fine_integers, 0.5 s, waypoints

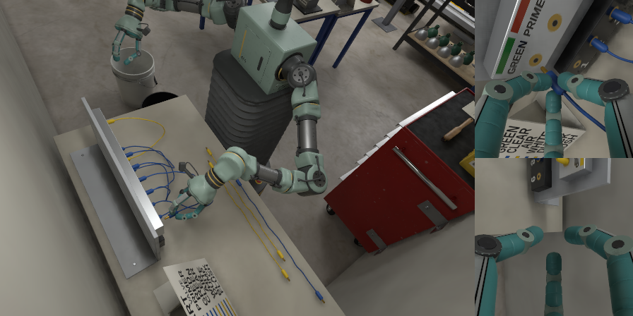R 544 -215 294, 59 47 -66, 80 -45 40, 26, tips 0 -21 147, 18 11 146, -18 11 146. L 628 370 199, 75 -2 -66, -36 -86 -37, 11, tips 0 13 146, 9 -6 145, -14 -8 147. Base. Camera 787 646 1018, -44 -35 -83, -81 55 20
54439,-21454,29359,-23008,-16281,-12838,2644,0,-2126,14660,1818,1080,14635,-1841,1061,14631,62777,37009,19871,-25942,7333,-11732,1100,0,1327,14551,942,-582,14479,-1382,-836,14724,0,0,0

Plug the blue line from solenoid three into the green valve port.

54440,-21472,29355,-23006,-16276,-12837,2650,0,-2091,14675,1786,1044,14637,-1848,1042,14661,62898,36930,19845,-25961,7458,-11767,0,0,1052,14461,1042,-582,14479,-958,-428,14514,4,-64,1
